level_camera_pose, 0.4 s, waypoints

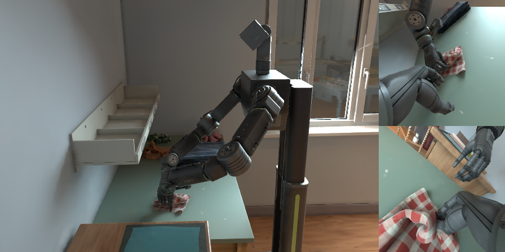R -119 838 1404, 0 100 0, -19 0 -98, 2, tips 13 27 104, 17 41 105, 3 42 106, -11 42 102, -24 45 93. L -105 774 1271, 0 100 0, 26 0 -97, 50, tips 13 -8 105, 17 -71 105, 3 -71 105, -10 -71 102, -23 -72 92. Base. Camera 867, -1 31 95, 100 2 0
R470710601500600500481500402002t500500500i500500500m500500500r500500500l500500500 L474694568500600500526500403050t500500500i500500500m500500500r500500500l500500500 B500500500

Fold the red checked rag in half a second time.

R470709598500600500481500402032t500490501i500520500m500520500r501519500l502518499 Li500500501
